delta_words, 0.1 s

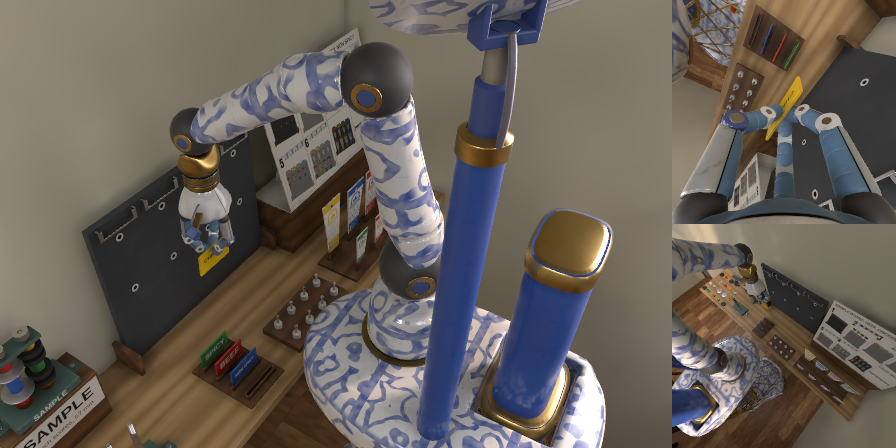R -230 780 840, -2 100 2, -84 -3 54, 0, tips 0 -10 146, 5 5 145, -6 5 144. Base. Camera 1088, 0 65 76, 100 0 0

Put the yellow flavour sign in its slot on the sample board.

R left 17 up 35 away 19 tipleft 1 open 4t500516491i483489487m516490489
